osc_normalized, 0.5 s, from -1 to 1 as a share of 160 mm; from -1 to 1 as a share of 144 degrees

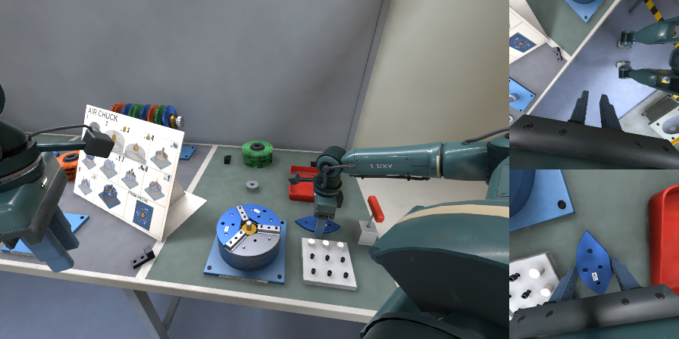R 360 -480 14, 1 0 -100, 68 -73 1, 61. L 399 31 259, 0 0 -100, -96 27 0, 22. Base. Head -37 34. Camera 100 -53 518, 66 -50 -57, -60 -80 0

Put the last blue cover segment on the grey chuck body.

[0.000, -0.001, 0.086, 0.000, 0.000, 0.000, 0.14, 0.000, 0.000, 0.000, 0.000, 0.000, 0.000, 0.60, 0.000, 0.000, 0.000, 0.000, 0.000]
